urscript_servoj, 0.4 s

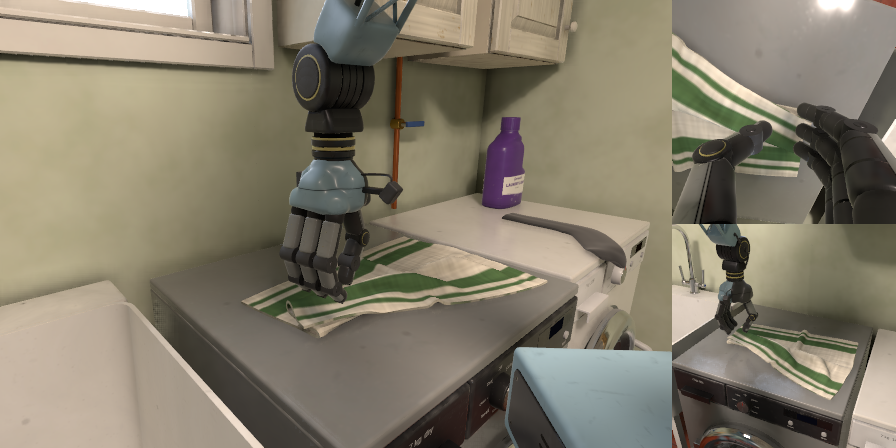R joints -53 22 -7 120 5 40 -103, 430 398 80, -1 0 -100, -82 57 1, 31, tips 0 -28 176, 30 25 178, 0 26 179, -30 25 178. Torso joints 449. Camera -134 364 326, 96 5 -28, 5 -100 0
servoj([-0.9269, 0.3758, -0.1287, 2.0884, 0.0851, 0.6903, -1.7990])
rq_move(203)
set_thumb([0.000, -0.028, 0.176])
set_index([0.030, 0.025, 0.178])
set_middle([0.000, 0.026, 0.179])
set_ring([-0.030, 0.025, 0.178])
set_torso([0.449])

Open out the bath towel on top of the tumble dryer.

servoj([-0.9188, 0.4095, -0.0548, 2.0586, 0.0512, 0.6848, -1.9847])
